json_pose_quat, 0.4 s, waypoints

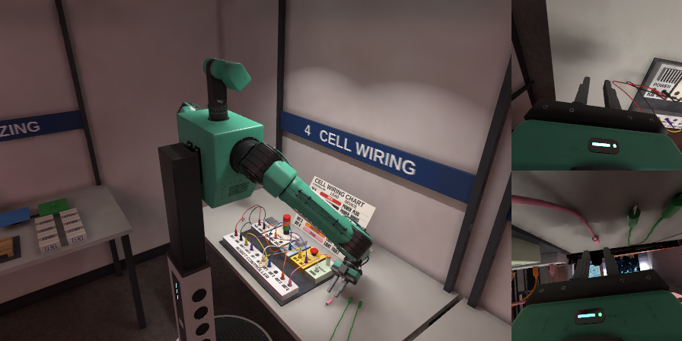R 346 -381 44, -81 -14 -57, 17 -98 -1, 27. L 444 449 191, 0 0 -100, 0 -100 0, 27. Base. Camera -508 -1103 1089, 50 76 -42, 83 -55 -1
{"right": {"position": [0.346, -0.381, 0.044], "rotation": [0.038, 0.884, 0.079, -0.460], "gripper": 0.027}, "left": {"position": [0.444, 0.449, 0.191], "rotation": [0.000, 1.000, 0.000, 0.000], "gripper": 0.027}, "base": [0.000, 0.000, 0.000]}

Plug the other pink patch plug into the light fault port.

{"right": {"position": [0.328, -0.386, 0.018], "rotation": [0.043, 0.882, 0.088, -0.460]}, "left": {"position": [0.443, 0.449, 0.192]}}
